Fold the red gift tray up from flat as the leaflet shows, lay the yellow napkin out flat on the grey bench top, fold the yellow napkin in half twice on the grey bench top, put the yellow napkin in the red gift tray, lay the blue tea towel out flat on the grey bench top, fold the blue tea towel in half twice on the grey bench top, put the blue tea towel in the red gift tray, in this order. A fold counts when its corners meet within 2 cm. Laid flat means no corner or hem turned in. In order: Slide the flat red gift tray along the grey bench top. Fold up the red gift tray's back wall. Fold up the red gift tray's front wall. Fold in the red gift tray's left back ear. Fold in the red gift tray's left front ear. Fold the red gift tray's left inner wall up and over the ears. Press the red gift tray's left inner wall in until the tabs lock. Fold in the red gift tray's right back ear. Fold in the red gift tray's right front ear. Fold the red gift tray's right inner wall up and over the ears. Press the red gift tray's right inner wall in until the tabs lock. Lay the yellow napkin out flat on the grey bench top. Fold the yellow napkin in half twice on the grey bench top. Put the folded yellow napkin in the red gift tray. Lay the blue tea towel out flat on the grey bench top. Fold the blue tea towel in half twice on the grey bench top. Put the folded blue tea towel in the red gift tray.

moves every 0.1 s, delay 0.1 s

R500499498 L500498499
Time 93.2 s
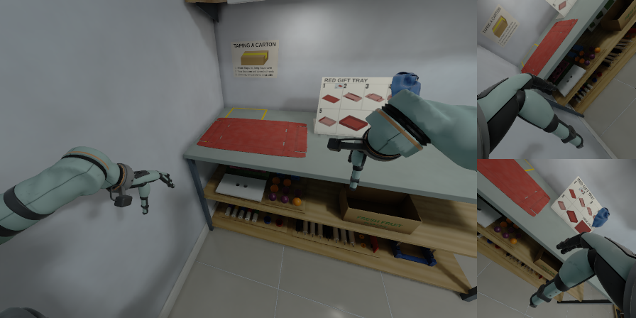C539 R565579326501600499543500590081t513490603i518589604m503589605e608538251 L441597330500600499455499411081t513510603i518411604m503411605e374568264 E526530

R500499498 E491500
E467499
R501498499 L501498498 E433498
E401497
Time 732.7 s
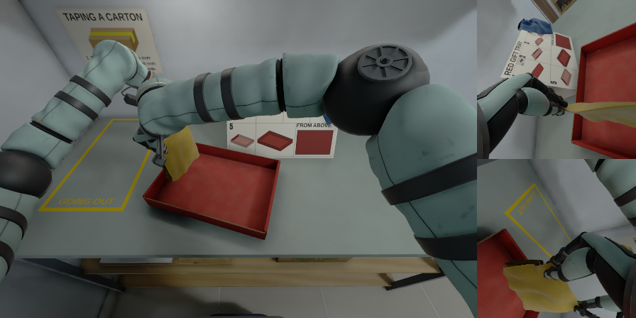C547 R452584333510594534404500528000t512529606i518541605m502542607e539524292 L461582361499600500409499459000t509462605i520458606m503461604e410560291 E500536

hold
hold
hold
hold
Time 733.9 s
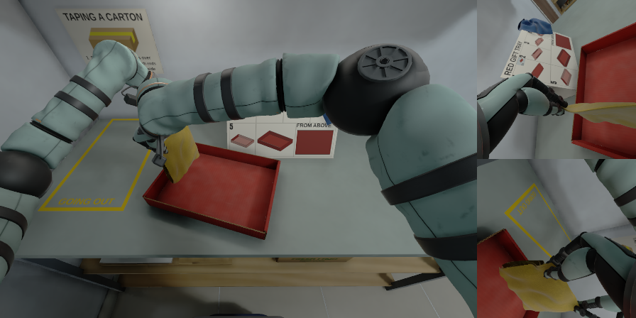C547 R452585333510594534404500528000t512529606i518541605m502542607e539524292 L461582361499600500409499459000t509462605i520458606m503461604e410560291 E500536

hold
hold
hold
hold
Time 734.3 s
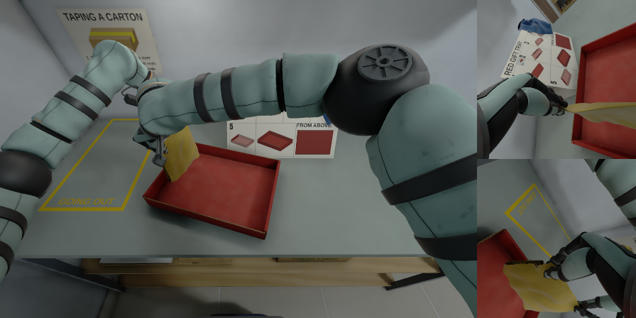C547 R452585333510594534404500528000t512529606i518540605m502542607e539524292 L461582361499600500409499459000t509462605i520458606m503461604e410560291 E500536

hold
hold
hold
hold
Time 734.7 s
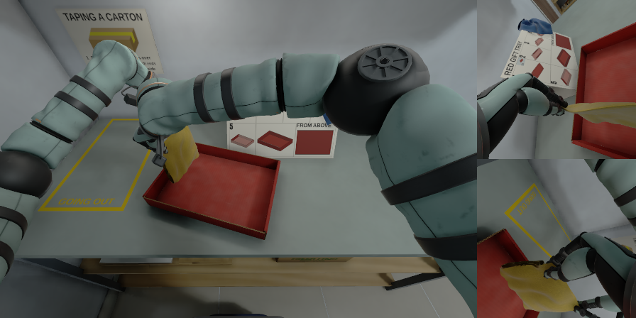C547 R452584333510594534404500528000t512529606i518540605m502542607e539524292 L461582361499600500409499459000t509462605i520458606m503461604e410560291 E500536

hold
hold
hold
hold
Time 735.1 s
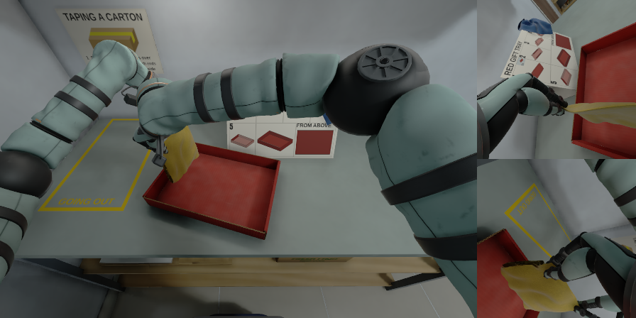C547 R452585333510594534404500528000t512529606i518540605m502542607e539524292 L461582361499600500409499459000t509462605i520458606m503461604e410560291 E500536

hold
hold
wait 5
R500500499 L499500499501500501500
R499502499 L498502500501500503500
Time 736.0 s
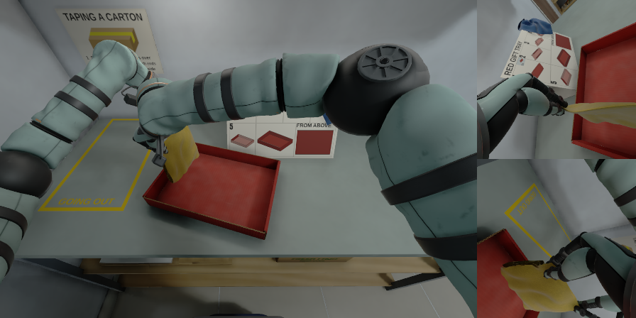C547 R452585333510594534404500528000t512529606i518540605m502542607e538524292 L461582361499600500409499459000t509462605i520458606m503461604e410560291 E500536

R498505499501500501500 L495505501502500505500
R497507500501500502500 L494506501502500506500
R496507500501500502500 L493507501502500506500
R495506500501500502500 L493507501502500506500
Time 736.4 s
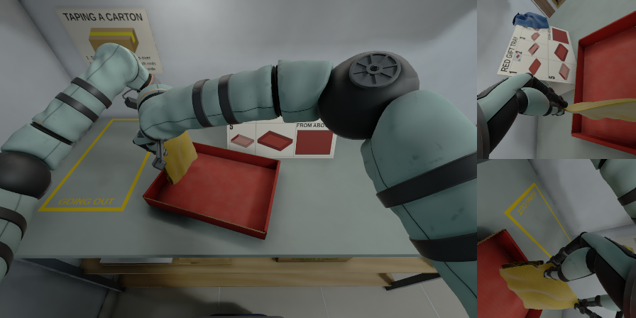C547 R451587333509593534404499528000t512529606i518540605m502542607e538526292 L459585362493600502409494459000t509462605i520458606m503461604e410560291 E500536

R495507500 L493507501502500506500
R496507500501500502500 L494506501502500506500
R496507500 L493507501502500507500
R496506500501500502500 L494507500502500507500
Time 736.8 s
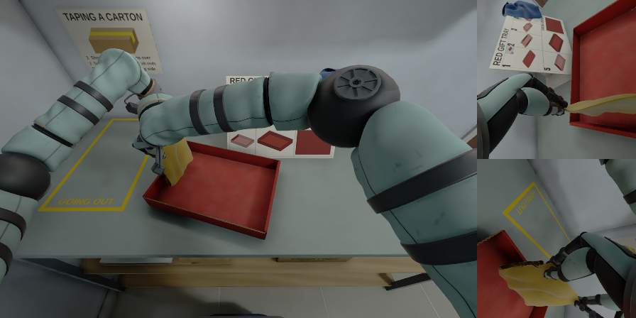C547 R448592334507593536404496528000t512529606i518540605m502542607e535530292 L455589364483598505410487458000t509462605i520458606m503461604e410561291 E500536

R497504500 L495505500502500505500
R499503499 L497503500502500503500
R500501498500500501500 L499501500501500502500
hold
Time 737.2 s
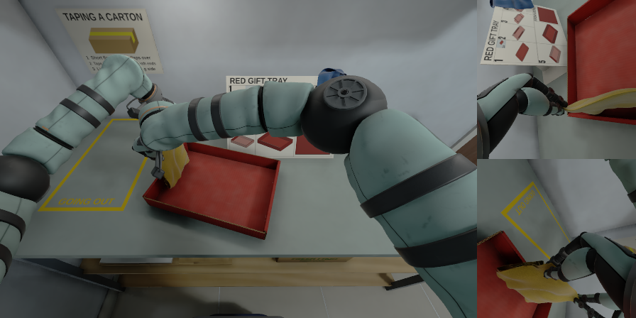C547 R446594335505593536404495528000t512529606i518540605m502542607e534532293 L452592364476597508411482458000t509462605i520458606m503461604e409562290 E500536

hold
hold
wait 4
R502500498 L504501498
R503502498 L507504497
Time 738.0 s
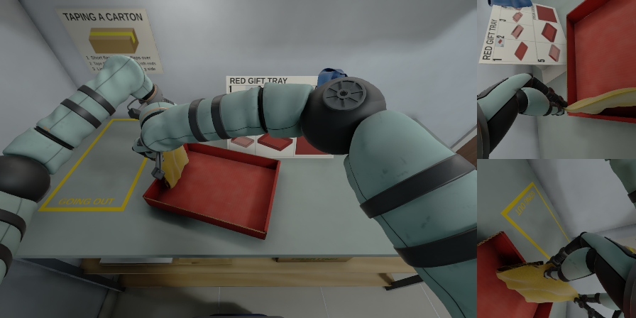C547 R446594335505593536404494528000t512529606i518540605m502542607e534532293 L452592364476597508411481458000t509462605i520458606m503461604e409562290 E500536

R504503498 L508505496
R505503497501501501500 L509506496
R510506496 L514508494500499500500
R515508495500500502500 L518509493
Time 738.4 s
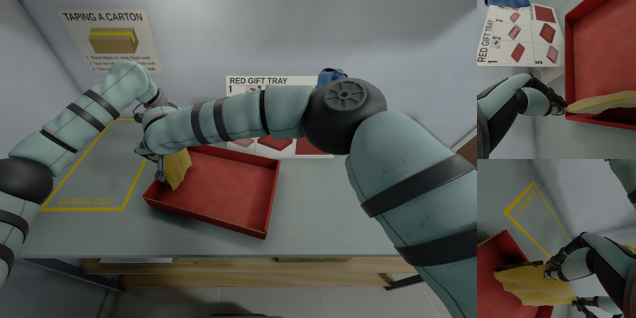C547 R448597334504593536404493529000t512529606i518540605m502542607e536532293 L456596363476597508411481458000t509462604i520458606m503461604e410564290 E500536

R518509494500500503500 L519510493500500501500
R519511493501500502500 L519510493
R518512494501500502500 L518512493500500501500
R517513494500500502500 L517514493501500502500
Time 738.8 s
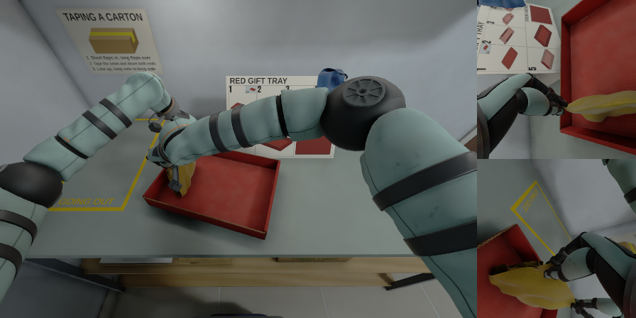C547 R455602332501593537405489528000t512529606i518540605m502542607e544534296 L463601360475596507412480457000t509461604i520458606m503461604e412567291 E500536

R516514494499500502500e516511505 L517514493
R516514494499500502500 L517514494501500501500t506479492
R517514494499500502500 L516514494500500502500
R517514494500500503500 L517514494500500502500
